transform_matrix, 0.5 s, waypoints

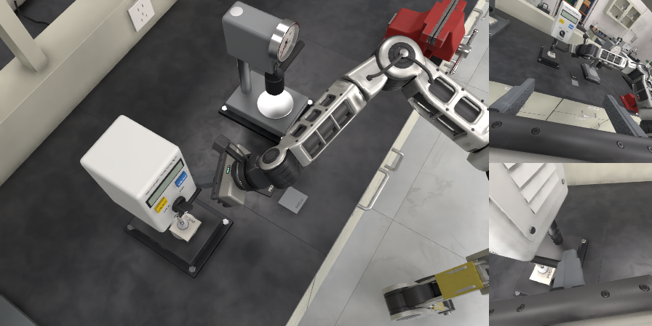R 640 -366 123, 79 -30 -54, -36 -93 0, 0. L 346 90 273, 47 -84 -28, -79 -54 29, 110. Camera 553 46 953, -2 -46 -89, -98 19 -8
right matrix: 0.506 -0.357 0.786 0.640 -0.195 -0.934 -0.299 -0.366 0.840 -0.002 -0.542 0.123; gripper: 0.000
left matrix: 0.390 -0.792 0.469 0.346 -0.083 -0.538 -0.839 0.090 0.917 0.289 -0.275 0.273; gripper: 0.110

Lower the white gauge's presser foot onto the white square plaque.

right matrix: 0.509 -0.357 0.783 0.606 -0.195 -0.934 -0.299 -0.353 0.838 0.000 -0.545 0.143
left matrix: 0.391 -0.792 0.469 0.346 -0.083 -0.538 -0.839 0.090 0.917 0.289 -0.276 0.273
